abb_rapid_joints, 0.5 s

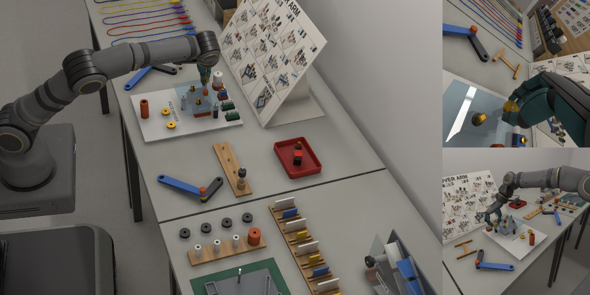R joints 13 41 36 64 11 63 -67, 564 178 64, 0 0 -100, 25 97 0, 18, tips 12 22 105, 18 53 105, 3 54 105. Torso joints 347. Camera 353 -1159 1134, 14 69 -71, 99 -16 4
MoveAbsJ [12.6,41.1,36.2,64.2,11.0,62.9,-66.7], vmax, fine, tool0;
g_MoveTo 18.2;
Set_thumb [12.2,22.5,104.7];
Set_index [17.7,53.1,105.4];
Set_middle [2.9,53.5,104.7];
Set_torso [346.9];

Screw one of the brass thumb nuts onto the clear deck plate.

MoveAbsJ [10.0,29.3,29.4,79.7,11.2,44.5,-43.8], vmax, fine, tool0;
g_MoveTo 3.7;
Set_thumb [14.6,39.4,99.8];
Set_index [17.0,42.9,101.9];
Set_middle [3.4,50.4,104.0];
